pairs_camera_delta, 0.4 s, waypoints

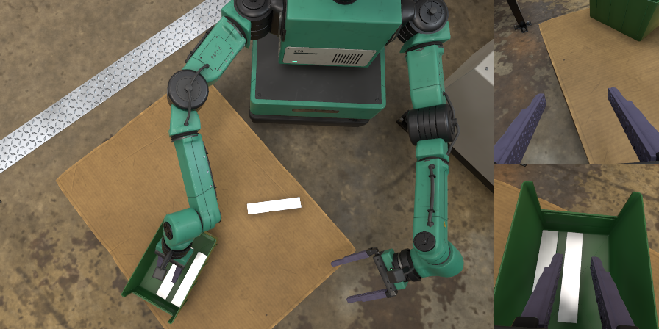R -210 289 889, -29 68 68, -88 -47 8, 36. L 239 286 829, -73 40 55, -38 -91 16, 80. Camera 1172, 0 -18 -98

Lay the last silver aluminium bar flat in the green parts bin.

R: position x=+34 y=-35 z=-66 rotation rx=-0.6 ry=+0.7 rz=+6.2 grip=+26 | L: position x=+0 y=+0 z=+0
